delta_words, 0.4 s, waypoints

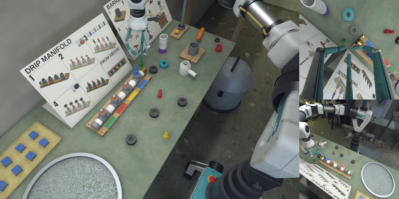R -42 711 765, 0 100 -1, -31 0 -95, 26, tips 0 -20 200, 17 10 200, -17 10 199. Base. Camera 827, 1 82 57, 100 -1 0

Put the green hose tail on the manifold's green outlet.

R right 4 down 36 away 27 cw 2 close 1t500500500i500500500m500500500 B500500500
